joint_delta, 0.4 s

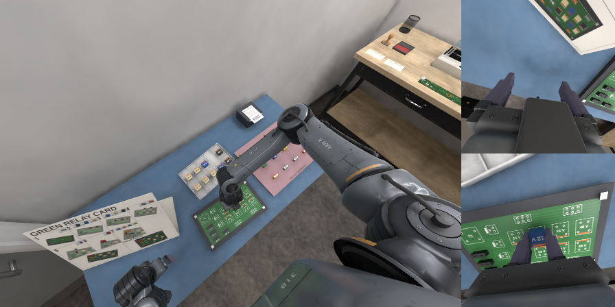R joints 65 28 -116 103 -57 -29 -15, 312 -125 900, 0 0 -100, -5 -100 0, 30. L joints -27 5 -5 124 14 -98 2, 276 250 960, 0 0 -100, 17 -99 0, 94. Torso joints 627. Base. Camera 209 -38 1738, 34 -27 -90, -61 -79 0

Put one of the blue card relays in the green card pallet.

R500501500503498499503490 L500500500501500499500500 B500500500
